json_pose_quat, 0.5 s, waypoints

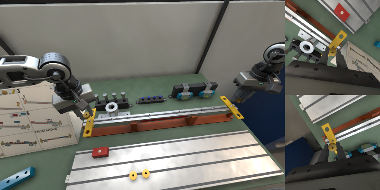R 388 -462 150, 0 0 -100, 20 98 0, 25. L 388 178 145, 0 0 -100, -42 91 0, 23. Base. Head -7 46. Camera 120 -10 505, 69 -8 -72, -12 -99 0
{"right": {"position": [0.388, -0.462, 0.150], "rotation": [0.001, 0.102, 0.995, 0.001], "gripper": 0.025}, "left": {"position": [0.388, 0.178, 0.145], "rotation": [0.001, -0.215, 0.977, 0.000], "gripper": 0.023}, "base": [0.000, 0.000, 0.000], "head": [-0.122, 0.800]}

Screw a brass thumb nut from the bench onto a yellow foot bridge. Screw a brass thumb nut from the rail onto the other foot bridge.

{"right": {"position": [0.388, -0.462, 0.120], "rotation": [0.000, 0.057, 0.998, 0.001], "gripper": 0.000}, "left": {"position": [0.388, 0.180, 0.119], "rotation": [0.000, -0.250, 0.968, 0.000], "gripper": 0.000}}
